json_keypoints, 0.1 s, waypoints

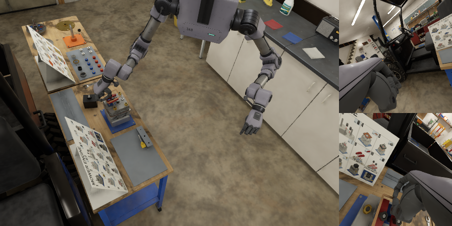R 442 -436 204, -8 16 -98, 60 -78 -17, 0, tips 16 39 108, 21 53 109, 5 45 65, -12 42 57, -28 39 52. L 436 359 246, 32 -14 -94, -94 9 -34, 0, tips 21 -44 80, 20 -47 125, 5 -44 74, -11 -40 66, -27 -37 60. Base. Camera 1231 87 1256, -61 -10 -78, -28 96 9
{"right": {"points": [451.8, -454.6, 322.2, 436.5, -428.0, 205.7, 448.4, -443.7, 202.3], "thumb": [16.1, 38.6, 108.2], "index": [21.4, 52.8, 109.4], "middle": [5.0, 44.5, 64.7], "ring": [-11.6, 41.7, 57.5], "little": [-27.5, 39.3, 52.2]}, "left": {"points": [396.8, 376.0, 358.1, 426.2, 359.8, 242.4, 444.9, 357.9, 249.2], "thumb": [21.1, -44.3, 80.3], "index": [20.4, -47.4, 124.6], "middle": [5.0, -43.5, 74.1], "ring": [-11.3, -40.2, 66.1], "little": [-26.9, -37.2, 59.9]}, "base": [0.0, 0.0, 0.000]}

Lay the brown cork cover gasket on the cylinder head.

{"right": {"points": [451.2, -454.8, 317.2, 436.5, -428.1, 200.7, 448.5, -444.0, 197.3], "thumb": [17.5, 42.8, 105.9], "index": [21.4, 48.9, 107.2], "middle": [5.0, 44.6, 64.8], "ring": [-11.4, 41.0, 58.2], "little": [-27.1, 38.6, 52.7]}, "left": {"points": [396.5, 375.8, 358.0, 426.1, 359.7, 242.4, 444.8, 357.9, 249.1], "thumb": [21.1, -44.8, 80.7], "index": [20.5, -47.3, 125.0], "middle": [5.0, -43.5, 74.0], "ring": [-11.3, -40.2, 66.0], "little": [-27.0, -37.2, 59.8]}, "base": [-0.1, 0.2, 0.000]}
